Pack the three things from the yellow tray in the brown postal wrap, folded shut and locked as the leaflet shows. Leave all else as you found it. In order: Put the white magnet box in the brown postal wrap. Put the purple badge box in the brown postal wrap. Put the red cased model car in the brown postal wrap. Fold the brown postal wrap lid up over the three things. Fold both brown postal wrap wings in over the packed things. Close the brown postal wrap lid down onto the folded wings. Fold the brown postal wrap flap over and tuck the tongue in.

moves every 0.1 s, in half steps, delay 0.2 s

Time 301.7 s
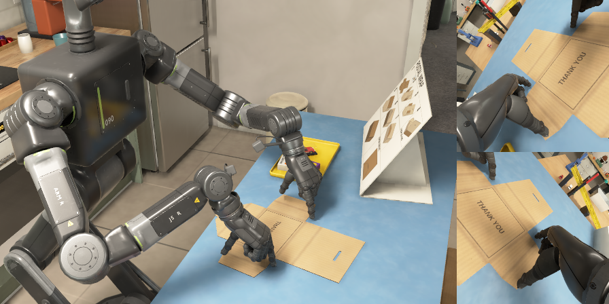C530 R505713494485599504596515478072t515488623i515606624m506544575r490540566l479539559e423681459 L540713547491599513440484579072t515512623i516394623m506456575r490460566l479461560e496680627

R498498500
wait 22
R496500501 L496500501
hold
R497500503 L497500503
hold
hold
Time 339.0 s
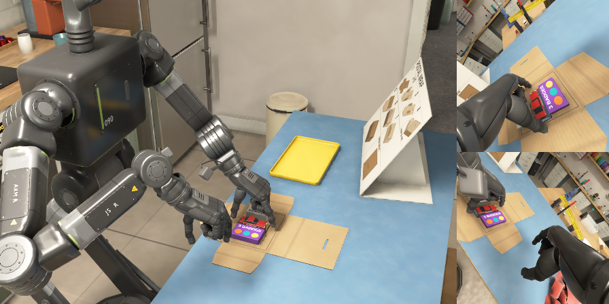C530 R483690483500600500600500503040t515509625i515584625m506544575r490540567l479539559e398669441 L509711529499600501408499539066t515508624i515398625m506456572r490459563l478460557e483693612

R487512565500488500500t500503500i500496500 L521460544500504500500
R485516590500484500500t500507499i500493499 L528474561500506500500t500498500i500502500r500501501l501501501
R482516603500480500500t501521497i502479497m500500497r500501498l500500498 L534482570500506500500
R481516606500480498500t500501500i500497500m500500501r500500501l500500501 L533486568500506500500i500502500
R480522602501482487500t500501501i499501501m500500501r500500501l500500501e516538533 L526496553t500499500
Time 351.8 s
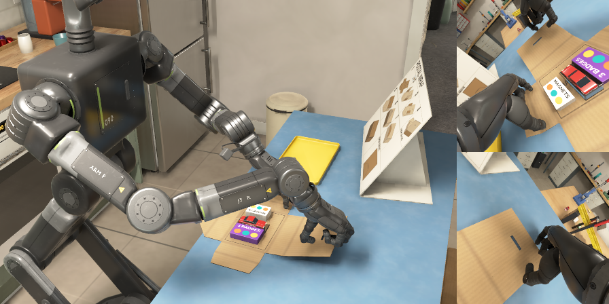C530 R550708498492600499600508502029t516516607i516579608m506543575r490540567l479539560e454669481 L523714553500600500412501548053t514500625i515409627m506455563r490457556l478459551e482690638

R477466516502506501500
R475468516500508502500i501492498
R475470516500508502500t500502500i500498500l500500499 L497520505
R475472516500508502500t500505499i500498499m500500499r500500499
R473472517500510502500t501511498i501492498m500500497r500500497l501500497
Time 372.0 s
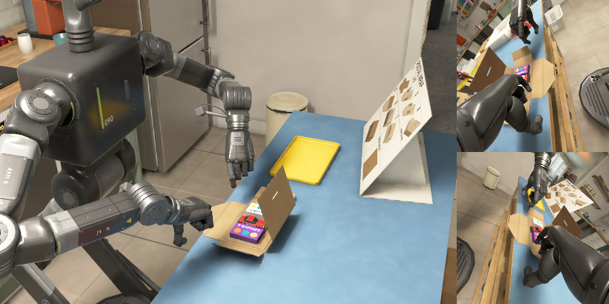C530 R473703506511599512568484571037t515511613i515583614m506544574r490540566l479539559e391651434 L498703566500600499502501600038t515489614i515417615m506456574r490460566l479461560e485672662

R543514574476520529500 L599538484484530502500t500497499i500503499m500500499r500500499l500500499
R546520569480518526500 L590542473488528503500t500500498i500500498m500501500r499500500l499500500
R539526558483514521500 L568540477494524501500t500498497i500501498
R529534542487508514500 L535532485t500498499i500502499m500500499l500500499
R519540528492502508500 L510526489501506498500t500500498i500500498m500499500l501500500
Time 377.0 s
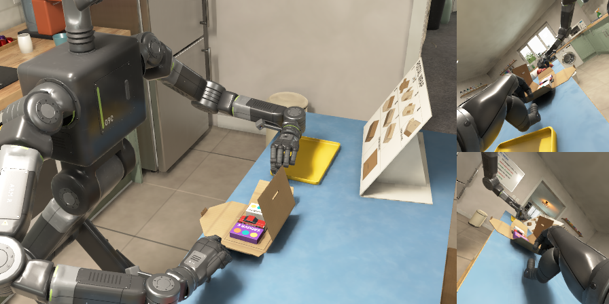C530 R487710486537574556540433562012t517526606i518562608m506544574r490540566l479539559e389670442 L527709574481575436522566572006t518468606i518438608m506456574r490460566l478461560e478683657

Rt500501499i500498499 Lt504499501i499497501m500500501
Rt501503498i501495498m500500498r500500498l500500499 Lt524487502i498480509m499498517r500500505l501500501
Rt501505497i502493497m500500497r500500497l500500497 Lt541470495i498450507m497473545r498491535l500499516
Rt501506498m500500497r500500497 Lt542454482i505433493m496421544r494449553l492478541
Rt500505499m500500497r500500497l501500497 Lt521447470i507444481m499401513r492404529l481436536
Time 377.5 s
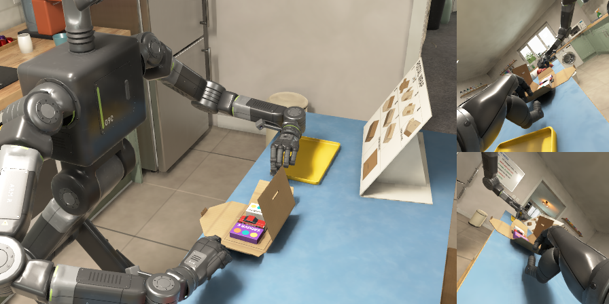C530 R487710486536574556540433563004t518532605i518560607m506543573r490540565l479539559e389670442 L527709574481575436522566572006t533462609i516425615m506457586r490461570l479461561e478683657

Ri500499500m500500497r500500497l501501498 Lt497455471i509470482m501420481r494412499l481421508
Rt500503500m500500497r500500497l501501498 Lt487472481i507489489m502463477r499451482l489445488
Rm500500497r500500497l500500498 Lt493490492i503500500m501490491r501488491l498481489
Rm500500497l500500498 Lt497506505i495522518m499519513r501506504
Rt500501499m500500497r500501497l500500498 Lt495521512i491556530m499568520r502543516l503521511
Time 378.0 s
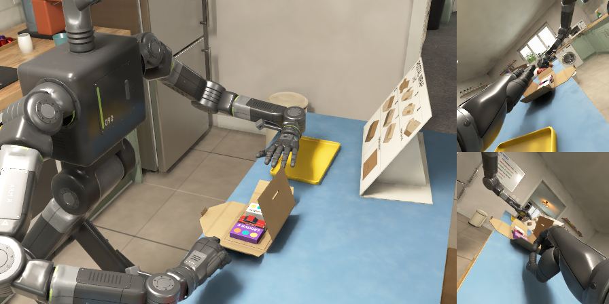C530 R487710486536574556540433563000t518539604i520555605m506544568r490540560l479540554e389670442 L527709574481575436522566572029t559397574i526358598m504348604r482362605l460384592e478683657

Rm501500497l500501498 Lt485535513i492580522m501599489r505585497l510557508
Rm500501498 Lt473543503i498572506m503579458r506583460l516573478
Rm500501498r499501499l500501499 Lt473538495i500540497m503538453r505549451l513552458
Rm500501499l500501499 Lt480523495i501514497r502513469
Rr500502499 Lt491511498i500503499m500501492l503502485
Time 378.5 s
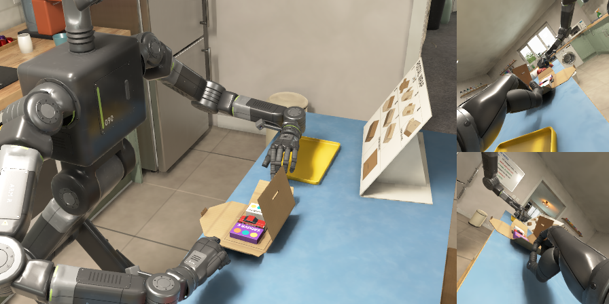C530 R487710486536574556540433563000t518540603i520555605m506544564r490541557l479541551e389670442 L527709574481575436522566572000t537437586i517445627m506453589r489456588l472455587e478683657

Lt497503499m500500498r500500494l501500495
Rt502501500i499502502 Lt498502499m500500499
Rt519509503i497517511m500495511r499500503l500500501 Lt497502498i500502500
Rt537524498i499550513m498511546r500497528l502496511
Rt540539486i502575495m497559561r496526559l498505539 Lt499501499i500501500
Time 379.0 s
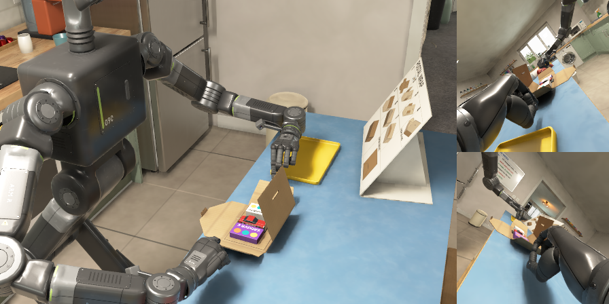C530 R487710486536574556540433563000t520541603i519557607m506545563r490543556l478542551e389670442 L527709574481575436522566572000t523454582i517451625m506456575r490460567l478462560e478683657

Rt525546474i507565481m498605530r492581552l487543551
Rt502542472i509536480m500591497r492600514l478582522
Rt494526480i507512489r497571485l484574494
Rt496509492i502499501l492534486
Rt497495504i495479518m500487508r500503497l500506496
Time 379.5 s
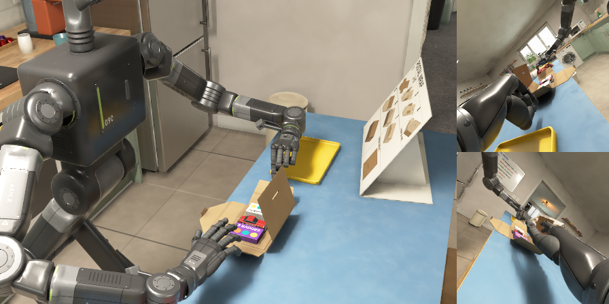C530 R487710486536574556540433563029t564597578i525641600m504642613r482627612l461600601e389670442 L527709574481575436522566572000t521456580i517452624m506456574r490460566l478462559e478683657

Rt494480512i491447529m499441516r502461517l502485510
Rt484467513i492422522m501407488r505415502l511443510
Rt473458504i496433508m502420455r507411466l516425481
Rt472463495i501459497m499460453r505447449l514443459
Rt479475493i501487497m500489476r502485463l510479462
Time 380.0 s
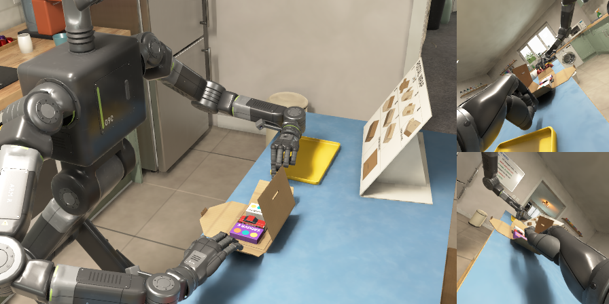C530 R487710486536574556540433563000t548577587i517574629m507566614r486572615l466577604e389670442 L527709574481575436522566572000t521456580i517452624m506456574r490460566l478462559e478683657

Rt490489498i500495499m501498493
Rt495496499i500495499m501499496r500499495l501500495
R504500509t498498499i500497499 L498500492498500500500
R516504523503500497500e511528518 L497504478496500501500
R523508535507500496500e515542527 L494510467494500501500
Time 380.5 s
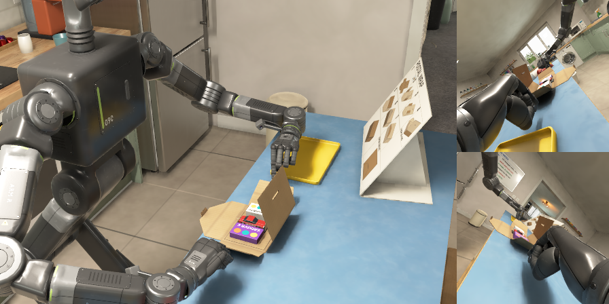C530 R487710486536574556540433563000t523545582i517548625m506543575r490540567l478538560e389670442 L527709574481575436522566572000t521456580i517452624m506456574r490460566l478462559e478683657

R522518538507500496500t499500499 L491518465494500501500
R517520535505500497500 L488522468494500501500
R515520533503500497500 L486520468494500501500
R514512532503502497500 L484512469495500503500
R514502532505502497500 L484502469494500501500
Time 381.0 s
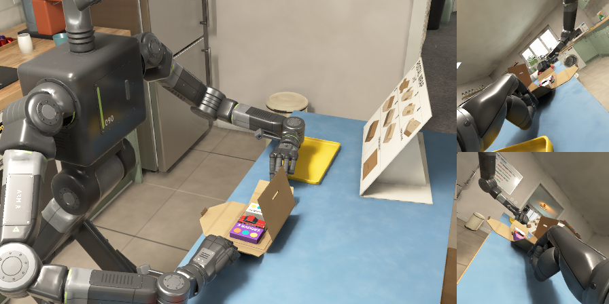C530 R491713494538570560538429559000t521544580i517548624m506543574r490540566l478538560e392677447 L525713566480571433521570568000t521456580i517452624m506456574r490460566l478462559e477686652

R514492530503500497500 L485492473496500501500
R514488530 L484488471
R514488530 L484488471
R514490532i499506502m500500501 L482490469i499495502
R515492533i498507503 L484492469i499495502
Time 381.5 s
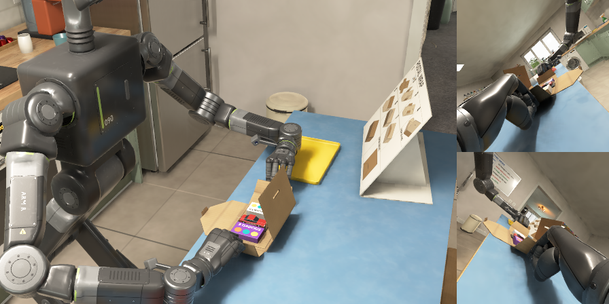C530 R495712501540568561537427557000t521544580i518542623m506543574r490540566l478538560e395681450 L522712560480569430520573566000t521456580i518457623m506456574r490460566l478462559e476689649

R514492532i499506502 L484490471
R512496532500500500500i499505502 L484492471i499496501
R514492530e515502502 L484492471
R512492530e517500502 L486494470i499495501e502502491
R511496528i499503501 L487496472i499495502e502502491
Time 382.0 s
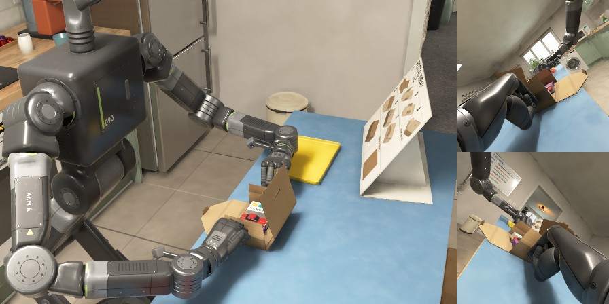C530 R498711509540568561537427557000t521544580i517547624m506543575r490540566l478538560e398682451 L518710552479569431520572566000t521456580i518454624m506456574r490460566l478462559e476691647

R511500526i499503501 L487500474e500504490
R513502526 L485504475i499495502e497508488
R508500515i499502501 L490502486i499496501e499504494
R493494489498500500500 L505494511502500500500e502494510
R484490469497500503500 L514488532
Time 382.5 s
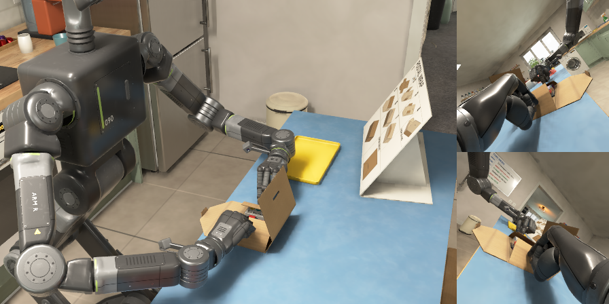C530 R501710515540568561537427557000t521544580i517547624m506543575r490540566l478538560e402683453 L515710546479569431520572566000t521456580i517453624m506456574r490460566l478462559e476692645

R479486456495500503500 L521484544504500499500i499496501
R479478458495500503500 L519478543506500499500
R480468460493500504500i500501500 L520468538509500496500i500497501
R483456465489500507500i500499500 L516458533513500495500i500499500
R486450470488500509500 L513450528515500494500i500501500
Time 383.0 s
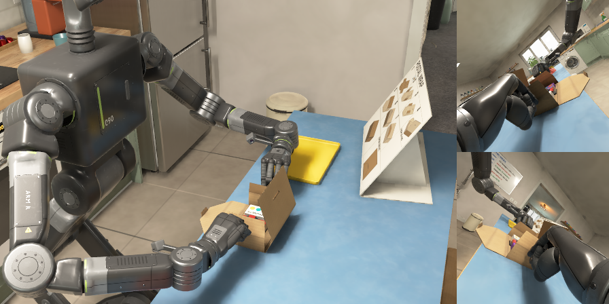C530 R497707507538571559538430560000t521544580i517549625m506543575r490540566l478538560e398679449 L519707554480571433521570568000t521456580i517452625m506456574r490460566l478462559e477689649

R491444482486500510500e499438461 L509444518517500496500
R497440495484500510500 L502440508517500496500
R499446502486500510500 L500448498515500494500
R500470502 L498470499
R498490500 L498490499
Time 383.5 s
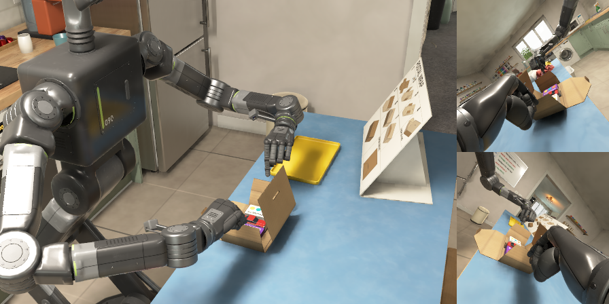C530 R495695502533580550543440568000t521544580i517548624m506543575r490540566l478538560e397666440 L521694559483581444523559577000t521456580i517452624m506456574r490460566l478462559e482680655

hold
hold
L500498500
hold
L500496500
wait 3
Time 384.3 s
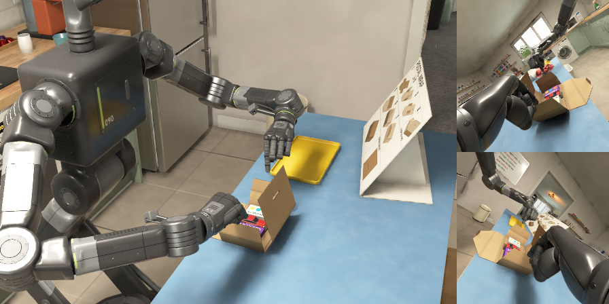C530 R495693502531582548544442569000t521544580i517548625m506543575r490540566l478538560e398663438 L521692559484582445524557579000t521456580i517452624m506456574r490460566l478462559e484678656

R504502509512500491500 L496504493485500506500
R509506518526500481500 L493508487470500512500
R508512523535500477500 L492510484460502514500e471546474
R508510523535502477500 L492510484460502512500
R510510524535502477500e494586565 L492510484460500512500
R512510524533502477500e499590579 L492512484462500512500
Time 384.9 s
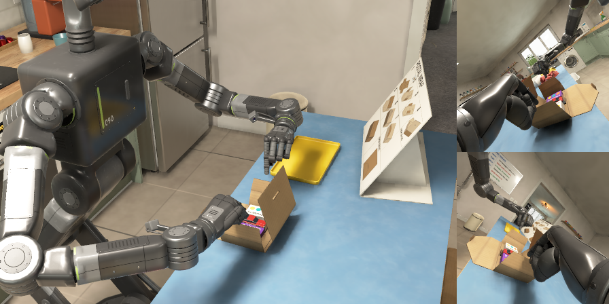C530 R496694505539571559538429559000t521544580i517548625m506543575r490540566l478538560e397672443 L520693556479571433521570568000t521456580i517452624m506456574r490460566l478462559e480684653

R506516517525500484500e501572570 L495516487471500509500
R502520510514500490500e501544547 L496520493485500506500
R501522504e502522526 L497522497494500501500
R500522502501500498500 L496522499498500500500
R501516506 L494516491
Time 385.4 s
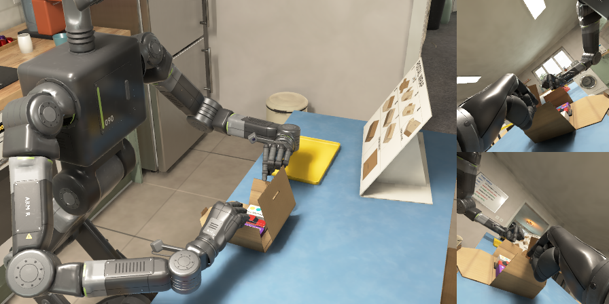C530 R499696510548548573526412540000t521544580i517548625m506543575r490540566l478538560e396689458 L519696552475549416514587546000t521456580i517452624m506456574r490460566l478462559e474693644

R503508514 L492508485
R506504517 L491504480
R508502516 L488502478
R508504516499500502500 L488504478502500500500
R508506516497500503500 L489506480504500499500
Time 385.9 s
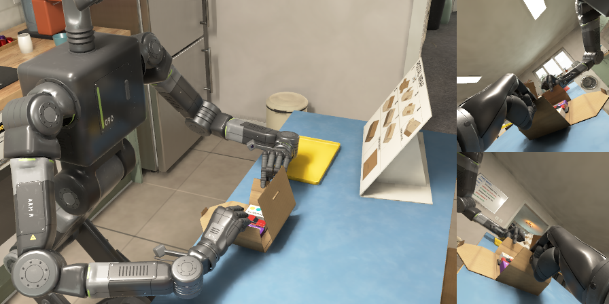C530 R500700512549547573525412540000t521544580i517548625m506543575r490540566l478538560e397692461 L518700550474548416514588546000t521456580i517452624m506456574r490460566l478462559e473695642

R508508516495500503500 L491508482507500496500
R508510516493500504500 L492510484509500496500
R508512516489500507500 L492514485512500497500
R505516513489500507500 L493514489512500497500
R504514507493500506500t500499501 L496512493
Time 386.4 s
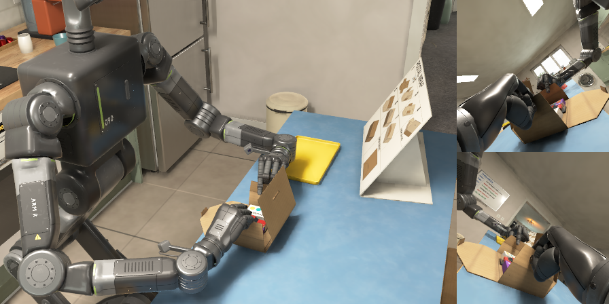C530 R502702516547550572527414542000t521545580i517549625m506543575r490540566l478538560e399692462 L515702545475552418516586549000t521456580i517452625m506456574r490460566l478462559e473695640

Ri500497499 Li500502499
Ri501494498
R500508500t501498501i501493498 Lt500501501i501506498
Ri501491497
hold
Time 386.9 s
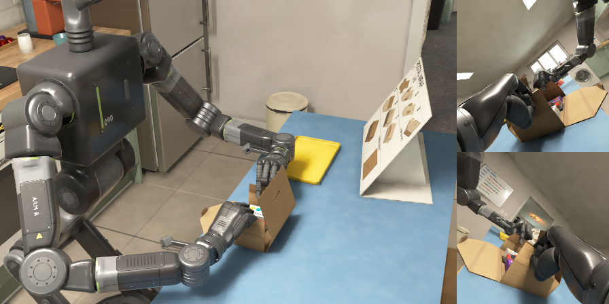C530 R502703518546556569530417547000t521545580i516553626m506544575r490540566l478538560e401691461 L515703543476556421517583554000t521455580i517449625m506456574r490460566l478462559e474695640

R497496497497500503500t500498501 L502492501504500499500t500501501i501506498
R494482491493500504500i502491497 L504476507508500498500
R492466485489500507500i501493498m500500499e496464458 L507462513514500497500i501506498
R491456482486500510500i501495498e498450449 L508456516517500494500
R487458474483502513500t500501500i499502501e497440445 L513460526521500493500i500499501
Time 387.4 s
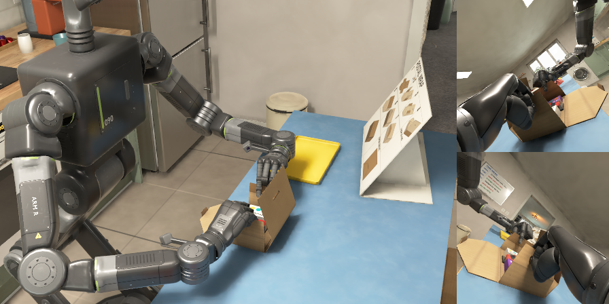C530 R502702517545559568532419549000t521543581i517546624m506543575r490540566l478538560e400689459 L515702544476559423518581556000t521456581i517453624m506456574r490460566l478462559e475694642

R481468466481502513500i500501500e491438447 L517466535523500492500t500500499i500497501
R476480454479500514500i500502501 L522480546525500492500e529452542
R472490447479498516500 L525490551525500492500
R476506454483500513500 L522508546521500493500i499498501
R484522467488500509500i499502501 L515522533514500497500i499498501
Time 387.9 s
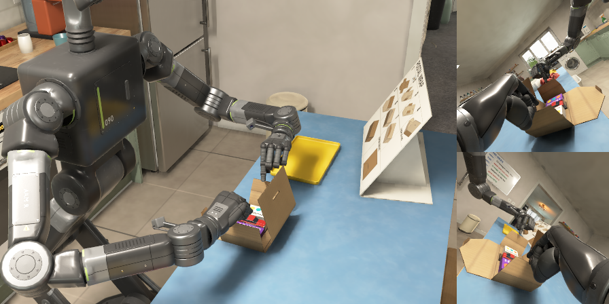C530 R499695510539572557540431560000t521543581i518544623m506544574r490540566l478538560e399675446 L519694551480573435522568570000t521456580i518455624m506456574r490460566l478462559e481684651

R492522484i499502501 L507522519508500498500
R496510493 Li500499500
Ri500502501
hold
Li500498501
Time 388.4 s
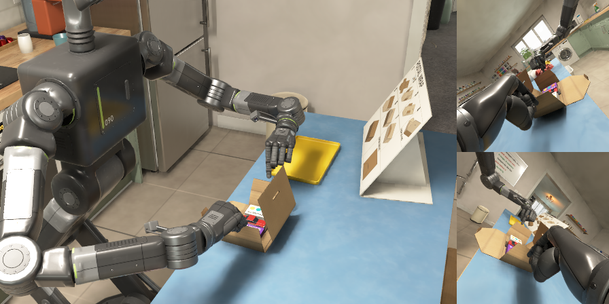C530 R495698502533580551544439566000t521544581i517547624m506543574r490540566l478538560e396671442 L522697559483580443524560577000t521456580i517454624m506456574r490460566l478462559e483680655

Li500498501
hold
R500498498
hold
hold
hold
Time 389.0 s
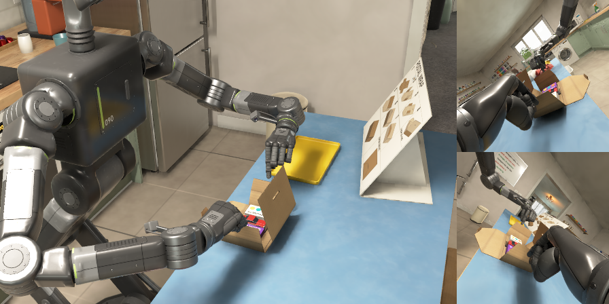C530 R495698502533580551544439566000t521544581i518547624m506543574r490540566l478538560e396671442 L522697559483580443524560577000t521456580i518453624m506456574r490460566l478462559e483680655

R500504510 L491504490
R503508520 L485508481
R507508527 L482508476
R510502524 L486502477
R510496524 L486498479
R510496524498500500500 L486496479
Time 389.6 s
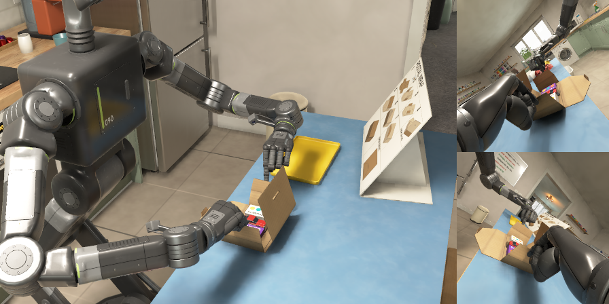C530 R496699505533580551544439566000t521544581i518547624m506543574r490540566l478538560e397672443 L520699556483580443524560577000t521456580i518453624m506456574r490460566l478462559e482681654

R510498524 L486498479
R510500524498500500500 L486500477
R510502522498500500500 L488502476502500500500
R510502522 L488504476
R510506522498500500500 L488504478504500499500i499499500
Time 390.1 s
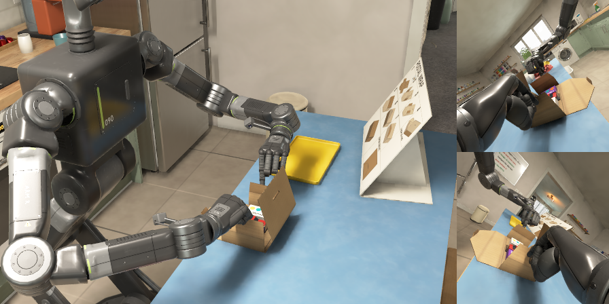C530 R498699511533580550544440567000t521544581i518547624m506543574r490540566l478538560e402673445 L517699550483580443524559577000t521456580i518453624m506456574r490460566l478462559e483683651

R509508520497500503500 L489506482503500497500
R508510516497500503500 L492510484503500497500
R506512515497500503500 L492514485504500499500
R502516510497500503500i499501500e512496499 L496514491506500499500
R501516504495500503500 L497514495506500499500
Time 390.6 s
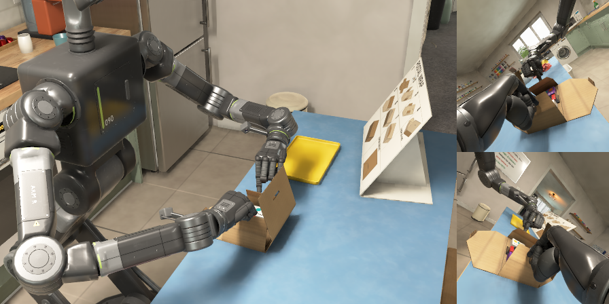C530 R501701516532582548545442568000t521544581i518547624m506543574r490540566l478538560e406674446 L515701545484582445525557578000t521456580i518454624m506456574r490460566l478462559e483684648

R500514498493500504500 L498514500508500498500i499497501
R497512497493500504500i499503501 L501512504508500498500
R497508495493500504500 L502510508507500496500i499496501
R495508495i499503501 L502510508505500497500
R495506495497500503500 L501508506i499497501
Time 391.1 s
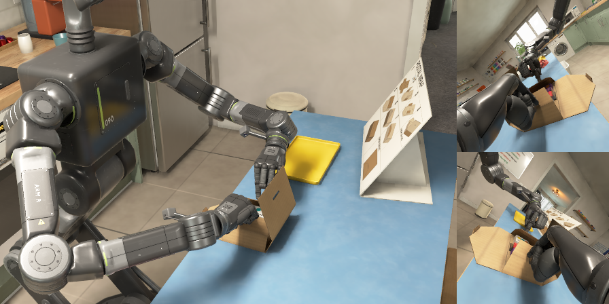C530 R501705516529585544546447571000t521544581i517546624m506543574r490540566l478538560e408672446 L515705544484585450525552581000t521456580i517453624m506456574r490460566l478462559e484684647

R495508495497500503500 L501506506504500499500i499496501
R497506495496500501500 L501506504504500499500
R497506497496500501500 L501504504504500499500
Ri500499500 Li499496501
R500500498 L500502502
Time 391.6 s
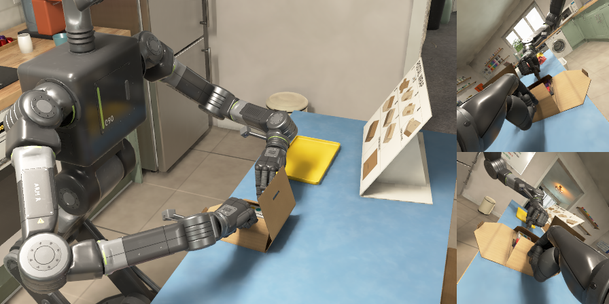C530 R500707515527587541547451573000t521544581i517550625m506543574r490540566l478538560e408671445 L515707546486587453526549583000t521456580i517452625m506456574r490460566l478462559e485683648

Ri500499500
Ri500498499
hold
R494500491505500497500 L504498509496500501500
R485500475513500493500i500501500 L512498522486500503500e487502516
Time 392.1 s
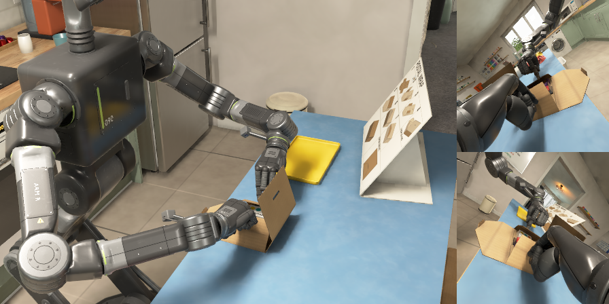C530 R500708514527587540548451573000t521544581i517549625m506543574r490540566l478538560e408671445 L515707546486588454526548584000t521456580i517450625m506456574r490460566l478462559e485683648

R478498460519500487500 L516496533477498508500i500499500
R476494454525500484500 L516492537471500509500i499500500
R479490458528500481500 L513486536467500510500i500501500
R480486462532500480500i499502501 L515480535464500511500
R485478475533500477500i499502501 L513476526462500514500
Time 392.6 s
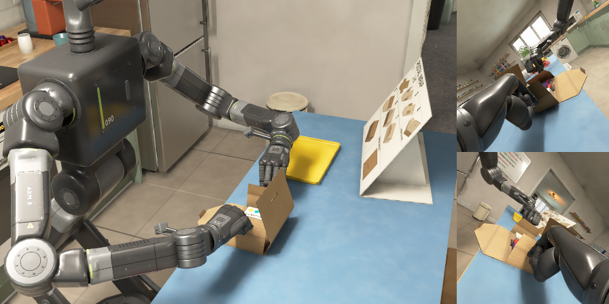C530 R498706509533580550544440567000t521544581i517548624m506543574r490540566l478538560e400676446 L518706552483580443524560577000t521456580i517452624m506456574r490460566l478462559e481685651

R493472487533500477500 L505474513462500514500
R500474500528500481500 L498476499467500510500
R505482511519500487500e503536536 L493482487477500508500
R509490518512500491500 L491488482486500503500
R510494522 L488494478492500502500
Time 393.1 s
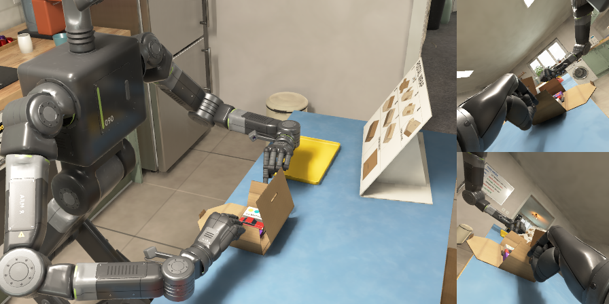C530 R495701504545557569531418548000t521544581i517548625m506543574r490540566l478538560e393685453 L520700556476557421517582555000t521456580i517453624m506456574r490460566l478462559e475691648

R512498522503500497500 L488496476
R510500524503500497500 L488500476496500501500
R510502524 L488502478
R510504524502500500500 L488504478496500501500e500504490
R510506524502500500500 L488504476
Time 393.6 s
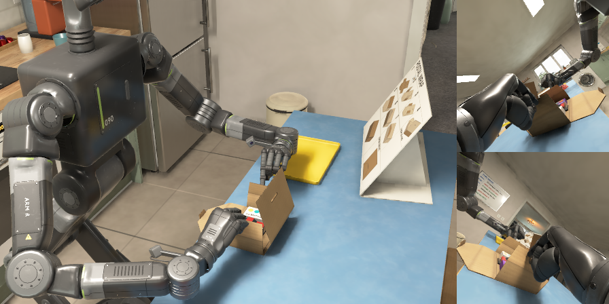C530 R498699509548550572527413542000t521544581i517548625m506543574r490540566l478538560e395690459 L517699550475551417515586548000t521456580i517453624m506456574r490460566l478462559e474693644

R510508522 L488506478
R509508520500500500500 L488508478502500500500
R509508520498500500500 L489510480
R509508518497500503500 L489510480504500499500i500499500
R508510515493500504500 L492512484508500498500
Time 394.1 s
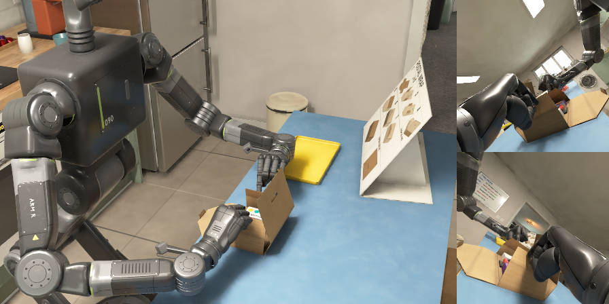C530 R501701515548549573527413541000t521544581i517548625m506543574r490540566l478538560e398693463 L515700545475550417515587547000t521456580i517453624m506456574r490460566l478462559e473695641

R505510513491500506500 L493512487512500497500i500501500
R505510513489500507500 L495512489514500497500i499497501
R504508509491500506500i500499500 L496508491511500495500i500498501
Li500501500
hold
